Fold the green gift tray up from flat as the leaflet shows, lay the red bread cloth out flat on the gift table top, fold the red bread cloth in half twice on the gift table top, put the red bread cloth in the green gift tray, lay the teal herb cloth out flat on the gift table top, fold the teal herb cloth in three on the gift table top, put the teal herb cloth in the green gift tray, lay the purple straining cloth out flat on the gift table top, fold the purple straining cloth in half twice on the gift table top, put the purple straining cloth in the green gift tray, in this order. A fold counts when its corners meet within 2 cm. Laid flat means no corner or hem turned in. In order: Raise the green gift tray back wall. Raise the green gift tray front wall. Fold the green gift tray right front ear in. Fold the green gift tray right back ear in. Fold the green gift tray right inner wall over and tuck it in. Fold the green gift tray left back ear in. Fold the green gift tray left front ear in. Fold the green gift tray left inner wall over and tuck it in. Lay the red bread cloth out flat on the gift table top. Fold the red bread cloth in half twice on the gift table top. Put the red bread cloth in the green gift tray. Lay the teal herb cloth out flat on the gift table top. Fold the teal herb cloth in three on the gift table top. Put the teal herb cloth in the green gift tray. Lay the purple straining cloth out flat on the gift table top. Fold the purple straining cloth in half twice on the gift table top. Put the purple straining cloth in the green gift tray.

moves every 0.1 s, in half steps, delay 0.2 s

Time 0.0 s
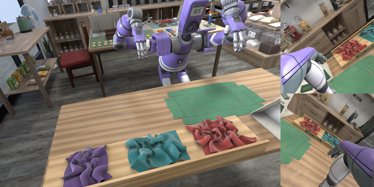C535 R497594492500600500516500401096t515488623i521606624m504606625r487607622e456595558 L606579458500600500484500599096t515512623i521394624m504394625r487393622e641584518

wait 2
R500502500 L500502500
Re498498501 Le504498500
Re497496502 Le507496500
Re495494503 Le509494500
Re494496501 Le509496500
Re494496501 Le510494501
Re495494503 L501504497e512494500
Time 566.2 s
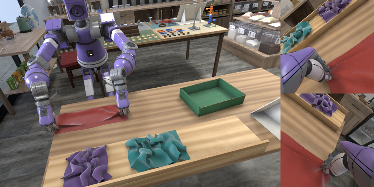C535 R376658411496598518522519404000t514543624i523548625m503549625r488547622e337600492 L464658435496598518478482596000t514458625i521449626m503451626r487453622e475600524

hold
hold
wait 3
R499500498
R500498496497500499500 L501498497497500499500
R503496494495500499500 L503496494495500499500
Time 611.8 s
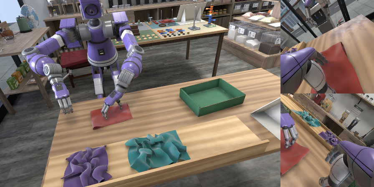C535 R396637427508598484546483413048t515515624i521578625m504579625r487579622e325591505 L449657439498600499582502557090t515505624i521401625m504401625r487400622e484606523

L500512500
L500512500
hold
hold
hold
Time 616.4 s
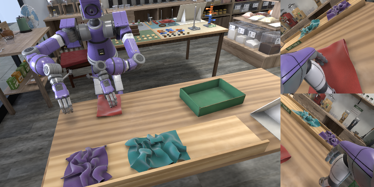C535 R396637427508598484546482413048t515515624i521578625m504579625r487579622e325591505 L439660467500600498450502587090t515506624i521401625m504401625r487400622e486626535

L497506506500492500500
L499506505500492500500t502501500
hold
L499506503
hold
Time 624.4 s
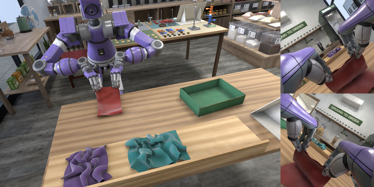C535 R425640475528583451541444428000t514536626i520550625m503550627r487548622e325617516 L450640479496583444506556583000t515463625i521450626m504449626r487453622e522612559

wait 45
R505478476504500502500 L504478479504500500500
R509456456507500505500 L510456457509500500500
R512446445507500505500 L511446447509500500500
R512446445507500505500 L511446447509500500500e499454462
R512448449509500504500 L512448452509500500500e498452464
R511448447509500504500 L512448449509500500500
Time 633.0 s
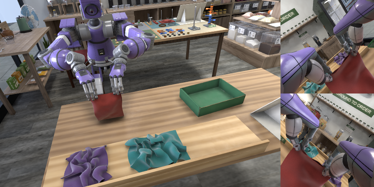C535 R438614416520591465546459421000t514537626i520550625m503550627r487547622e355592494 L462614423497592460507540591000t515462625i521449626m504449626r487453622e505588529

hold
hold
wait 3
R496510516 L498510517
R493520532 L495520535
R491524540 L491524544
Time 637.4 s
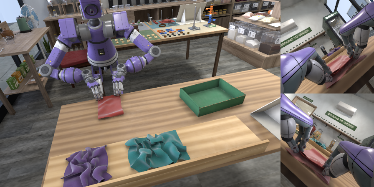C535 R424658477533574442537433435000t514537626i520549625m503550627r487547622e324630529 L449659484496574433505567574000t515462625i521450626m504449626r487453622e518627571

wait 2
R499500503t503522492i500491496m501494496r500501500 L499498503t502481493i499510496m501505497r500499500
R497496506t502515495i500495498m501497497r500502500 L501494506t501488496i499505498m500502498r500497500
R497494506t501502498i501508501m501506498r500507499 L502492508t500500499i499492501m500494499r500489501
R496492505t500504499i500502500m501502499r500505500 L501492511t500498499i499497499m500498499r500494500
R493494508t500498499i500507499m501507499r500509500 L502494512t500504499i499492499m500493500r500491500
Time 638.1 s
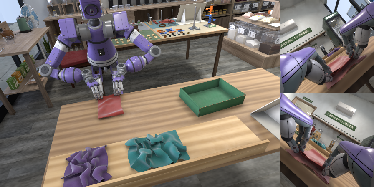C535 R424658478533574442537433435000t515538626i521551626m503551626r487549622e323630530 L449658485496574433505567574000t515462625i522449626m504448626r487451622e518627571

R492494514t500498500i500503499m500503500r500504500 L502494515t500502500i500497499m500498500r500498499
R491494517t500492499i500508499m500508500r500508500 L500494516t500507500i500492500m500493501r500493500
R491494517t500497500i500502500m500502500r500502500 L500496516t500503500i500497500m500497500r500497500
R491496517t500493500i500506500m500506500r500507500 L500496516t500508500i500493500m500492500r500492500
R491498517t500497500i500502500m500502500r500503500 L501496518t500502500i500499500m500498500r500498500
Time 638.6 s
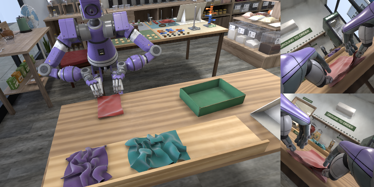C535 R422656481533574442536433435010t515535624i521560625m504560625r487559622e321630531 L449656489496574433505567574011t515466624i521439625m504440625r487440621e519626573

R492496523t500492500i500508500m500508500r500509500 L499496522t500507500i500494500m500493500r500493500
R492496530t500498500i500502500m500502500r500502500e491496508 L495496524t500502500i500498500m500498500r500498500e504496507
R492494534t500494500i500506500m500507500r500506500 L492496526t500508500i500492500m500493500r500493500e504496507
R493494532t500490500i500510500m500510500r500510500 L492494526t500510500i500490500m500490500r500490500e502500508
R496498521 L496498516m500491500
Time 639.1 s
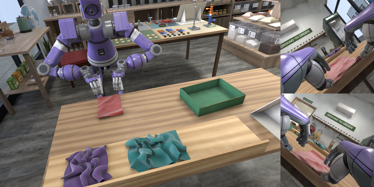C535 R419655487533574442536433436023t515528624i521566625m504566625r487566622e319629533 L449655494496574433506567574024t515473624i521434625m504433625r487433622e521625576

hold
hold
hold
R476492495500506500500 L498492485508510498500t500502500i500498500m500498500r500498500
R452484493500514500500 L498484469517518497500t500503500
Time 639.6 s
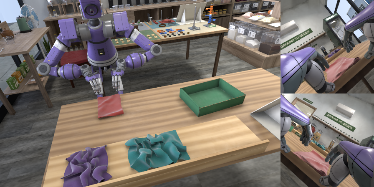C535 R419655491533574442536433435043t515518624i521576625m504576625r487577622e318629535 L448654497496574433505567574043t515482624i521424625m504424625r487423622e521625577

R441480490500518500500 L496476461520522495500t500505500i500496500m500496500r500496500
R444480491500518500500 L495478464520522495500t500502500i500498500m500498500r500498500
R441480490500518500500 L496478465519520496500t500504500i500495500m500495500r500495500
R443482489500518500500e471468505 L496478465519520496500t500502500i500498500m500498500r500498500
R450486489500516500500 L495478464520522495500t500505500i500495500m500495500r500495500
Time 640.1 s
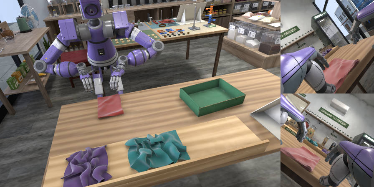C535 R406650488526574438528433431043t515518624i521576625m504576625r487577622e311625538 L447650489489584446520555581051t515486624i521420625m504420625r487420622e524617570

R458492492500514500500 L496480461520522495500
R466498492500512500500 L494492465518524495500
R470498492499510503500 L489502465516528491500
R478498494498508501500 L487508466515530489500e491444448
R485500497500506500500 L489508465514532488500
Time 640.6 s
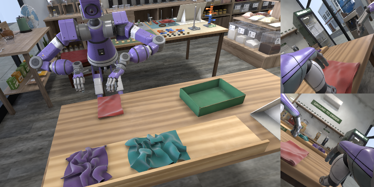C535 R394648486518574436519433428043t515518624i521576625m504576625r487577622e305618540 L445647481484591462538541583061t515491624i521415625m504415625r487414622e526604559

L490508467514532488500
L488508467513530490500
R500500500 L489508469513528490500
L491508468512528489500e456428442
L494506465512528489500e455454450
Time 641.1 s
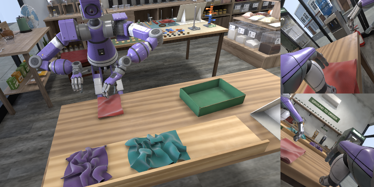C535 R391648485515574435516433428043t515518624i521576625m504576625r487577622e304617541 L442650472486597480566524571061t515491624i521415625m504415625r487414622e521588544

L492506466512528489500
L487508468512528489500
L484508468513530490500
L487514477511524491500
L492520486506516494500
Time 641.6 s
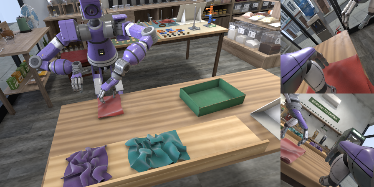C535 R391647485515574435516433428043t515518624i521576625m504576625r487577622e304617541 L439652463493600493584509553061t515491624i521415625m504415625r487414622e510581532

L496524493502510496500
L497524495501506495500
L497522495501504497500
L498518497
L502516499e494502497
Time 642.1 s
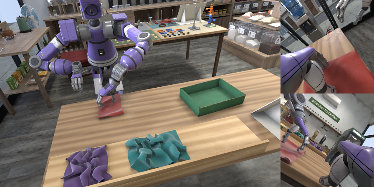C535 R391648485515574435516433428043t515518624i521576625m504576625r487577622e304617541 L438657460498600499591502542061t515491624i521415625m504415625r487414622e502588526

L502514499499500498500e495500499
L500510500e497502499
hold
Lt501500500
hold
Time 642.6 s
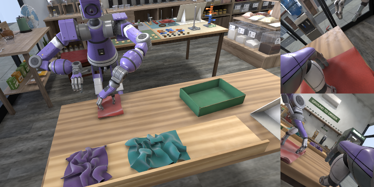C535 R391648485515574435516433428043t515518624i521576625m504576625r487577622e304617541 L438660459499600499591502542062t514492624i521415625m504415625r487414622e500589526

hold
L503506498500486500500
L505506497500470500500
L505506497501464502500
L507506496501464502500t502500501
L508506498500464500500e497456495
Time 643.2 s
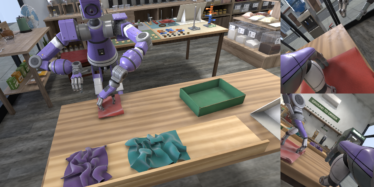C535 R391648485515574435516433428043t515518624i521576625m504576625r487577622e304617541 L438660459499600499586501551062t514492624i521415625m504415625r487414622e501587526

L508506498500464500500e489448493
L507508500501464502500t503501500e490460494
L507508500501464502500t504502500e496482498
L508508502500464500500
L508506502498464501500t505502500
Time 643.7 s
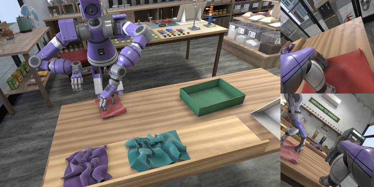C535 R391647485515574435516433428043t515518624i521576625m504576625r487577622e304617541 L440660458500600499568501574061t513491625i521415625m504415625r487414622e499576525

L507506505498464501500
L507508505501462502500
L507508508500464500500
L506506510498464501500
L507506512498464501500
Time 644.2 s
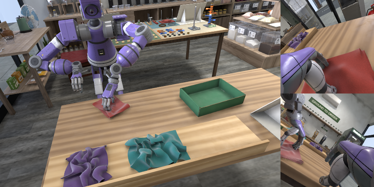C535 R391647485515574435516433428043t515518624i521576625m504576625r487577622e304617541 L442660458500600499537501593061t515491624i521415625m504415625r487414622e501577525

L507506512498464501500e497512499
L505506518500462500500
L503506521500464500500
L504506523500464500500t501503501
L505506525500464500500
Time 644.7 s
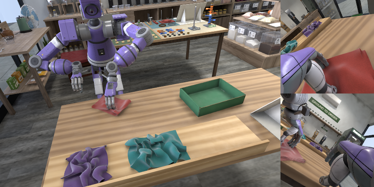C535 R391647485515574435516433428043t515518624i521576625m504576625r487577622e304617541 L444660461500600498505502600061t516491624i521415625m504415625r487414622e502581526

L506506527500464500500
L504506528499464498500e489508493
L502506529499464498500t500503500e486506492
L504508528500466500500e487508494
L504508519500478500500t500504499
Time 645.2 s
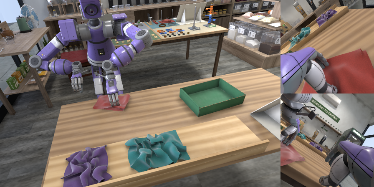C535 R391648485515574435516433428043t515518624i521576625m504576625r487577622e304617541 L445660467501600498473502596061t516491625i521415625m504415625r487414622e500583525

Lt499504499
hold
L499506503
Lt499503500
hold
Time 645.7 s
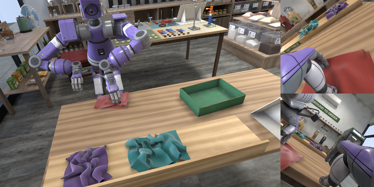C535 R391648485515574435516433428043t515518624i521576625m504576625r487577622e304617541 L445660470501600499458501591062t516492624i521415625m504415625r487414622e498584524

Lt499502500
L499506503497500499500
L499506503495500499500t498502500
L501506506494498497500
L503506510496490498500
L507508512499486498500
L508508514499484498500t499502500
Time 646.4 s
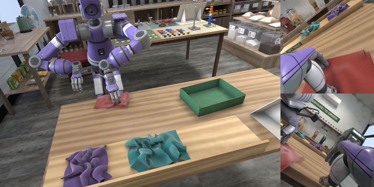C535 R391648485515574435516433428043t515518624i521576625m504576625r487577622e304617541 L445660471502600496457504590062t515492624i521415625m504415625r487414622e498584524

L508508514499482498500
L508510514499482498500
L508510514499482498500t498502500
L508510514499482498500
L507510512501486497500
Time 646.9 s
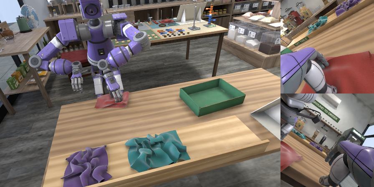C535 R391648485515574435516433428043t515518624i521576625m504576625r487577622e304617541 L447660473503600496443505582061t516491624i521415625m504415625r487414622e497586524

L505510509501492497500
hold
hold
R522502506t500498500i500501500m500501500r500501500 L504492507495506496500t498499500i500502500m500502500r500502500e503488501
R545504514t500497500i500503500m500503500r500502500 L505476509492510493500t499496500i500503500m500501500r500506500e508478502
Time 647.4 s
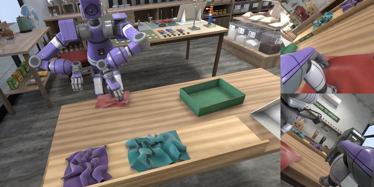C535 R391648485515574435516433428043t515518624i521576625m504576625r487577622e304617541 L448660475503600496436505577061t516491624i521415625m504415625r487414622e496587523

R555504515t500494500i500506500m500506500r500506500 L505464509489512493500t501489500i500506500m500503500e511474503
R553504516t500498500i500502500m500502500r500502500 L507464512489512493500t501482498i500509499m500505499r500505500
R551504517t500494500i500506500m500506500r500507500 L515478522485518490500t501482498i500510499m500506499r500504500
R551506517e552542491 L523494533480522489500t500503500i500501500m500504500r500502500
R551512512 L528504541478524490500
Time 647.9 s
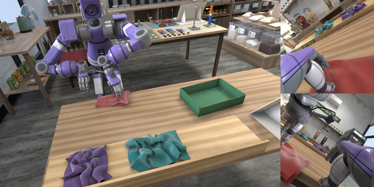C535 R401648488515574435516433428052t515513624i521580625m504581625r487581622e313628539 L450653477508599489443513581047t515482624i521421625m504418625r487420622e499582524

R550520506m500502500 L527506542476526491500t499510502i500497501m500502501
R546526504 L526508541476526491500
R549526504t501499500 L527508542476524491500t500499500i500501500r500501500
R549524504 L529506543476524491500t500499500i500501500e544526541
R543524503e544520496 L527508540478524490500e547536549
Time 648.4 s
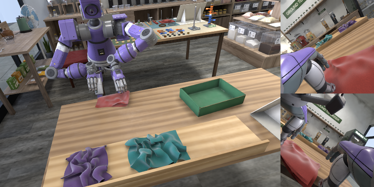C535 R415653491515574435516433428061t515509624i521585625m504585625r487586622e327638538 L457653487512593464467538586046t515484625i521423625m504423626r487422622e508583531

R528528500 L517520525481514490500e529548539
R511530499 L504530507483506494500e508558523
R502534499 L499538498485502497500e498562517
R502532499 L501538497485500497500e496562516
R503524498 L502528496487498498500e496544514
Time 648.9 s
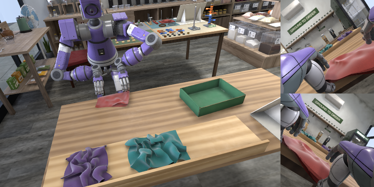C535 R423660491515574435516433428062t515509624i521585625m504585625r487586622e336643538 L462657493512584447482554582045t515483625i521424625m504423626r487423622e517593540

R502520499 L502524499e498532513
R499518498 L500518500497500499500e501522513
R498516501 L499516503e501522513
R499510498 L499512505497500499500e501520513
R501506497 L499506510496500500500e502518512
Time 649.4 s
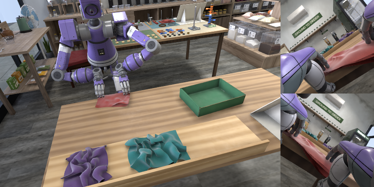C535 R424666491515574435516433428062t515509624i521585625m504585625r487586622e336644539 L462664492514579440483561577045t515483625i521424625m504423626r487423622e516604544

R501504495m500499500 L500506512496500500500m500502499e503518514
R500502493 L498504513497500499500m500503499e504518516
R500502493i500499501m500498500 L498504513497500499500e503518517
R500504493 L498504513496500500500i500502500m500504500e502518515
R500502493m500498500 L498504513495500499500e502518515
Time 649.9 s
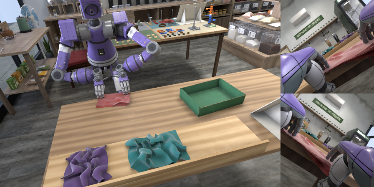C535 R424667490515574434516433428063t515508624i521586625m504587625r487586622e336644539 L461665495515577437483564575046t515483625i521423625m504422625r487423622e517609548

R500502493m500497500 L500504512e502516515
L500504507i500502500m500504499
R500504496 L499504503500500500500
Ri499499500 Lm500504499
hold
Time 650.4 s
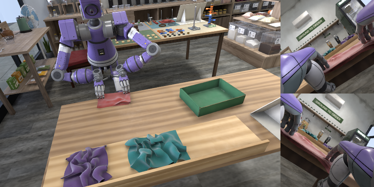C535 R424667489515574434516433428062t515508624i521586626m504586625r487586622e336644538 L461665497515574435483567572045t515483625i521423625m504423625r487423622e517613551

Lm500504500
Ri500498499 Li500502500
hold
hold
hold
Lm500504499
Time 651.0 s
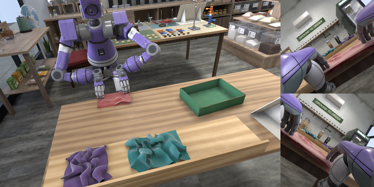C535 R424667489515574434516432428062t515508624i521585625m504586625r487586622e336644538 L461665497515574434483568572045t515483625i521424626m504423626r487423622e517614551

R501502497
R501498495500500500500m500497501 L501498495500500500500
R503492489497500499500t500501500m500499500r500498500 L503492489t500498500m500503500r500502500e506500510
R504492484i500499501m500498500r500499500 L504494486498500501500t500499500r500501500e508502514
R505494481i500499501r500498500 L504498486i500501500r500502500e506504510
R504498479t500501500 L504500486t500499500
